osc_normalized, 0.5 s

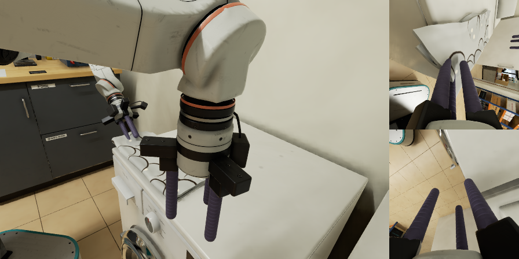R 772 -186 147, -1 0 -100, 43 90 0, 60. L 518 236 25, 58 -59 -56, 40 -39 83, 23. Camera 777 -424 406, -6 90 -44, 99 10 6

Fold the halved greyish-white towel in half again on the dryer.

[0.000, -0.003, 0.000, 0.000, 0.000, -0.001, -0.04, -0.017, 0.015, -0.023, -0.008, 0.006, 0.008, 0.87]
